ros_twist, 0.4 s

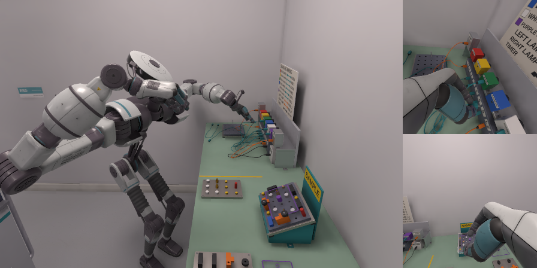R 496 -204 524, 11 62 -78, 96 15 25, 9, tips 21 37 153, 23 79 155, 9 54 92. L 422 630 190, 74 4 -67, 40 -83 39, 0, tips 24 -44 153, 24 -72 155, 9 -56 79. Base. Camera 1070 -854 786, -55 74 -40, 81 58 -4

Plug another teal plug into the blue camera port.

right_twist: {linear: {x: 0.000, y: 0.000, z: 0.000}, angular: {x: 0.00, y: 0.00, z: 0.00}}
right_gripper: {position: 0.009}
right_thumb: {thumb_x: 0.000, thumb_y: 0.000, thumb_z: 0.000}
right_index: {index_x: 0.000, index_y: 0.000, index_z: 0.000}
right_middle: {middle_x: 0.000, middle_y: 0.000, middle_z: 0.000}
left_twist: {linear: {x: 0.033, y: 0.023, z: -0.020}, angular: {x: -0.01, y: -0.01, z: 0.13}}
left_gripper: {position: 0.000}
left_thumb: {thumb_x: -0.002, thumb_y: 0.014, thumb_z: 0.006}
left_index: {index_x: -0.002, index_y: -0.015, index_z: 0.004}
left_middle: {middle_x: 0.000, middle_y: 0.000, middle_z: 0.000}
cmd_vel: {linear: {x: 0.000, y: 0.000}, angular: {z: 0.000}}
